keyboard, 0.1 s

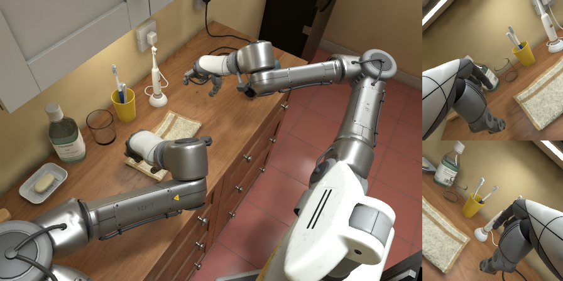R 7 726 746, -25 96 14, -92 -28 29, 46, tips 12 8 134, 16 94 135, 7 47 80, -11 43 71. L -133 727 479, -24 96 14, 76 28 -59, 45, tips 12 -9 134, 16 -93 135, 7 -47 80, -11 -43 72. Camera 877, 5 80 60, 100 -6 0

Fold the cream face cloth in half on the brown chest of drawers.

R> d1 z13 thumb -1 -3 0 index 0 3 0 L> d1 s1 z15 thumb -1 4 0 index 0 -3 0
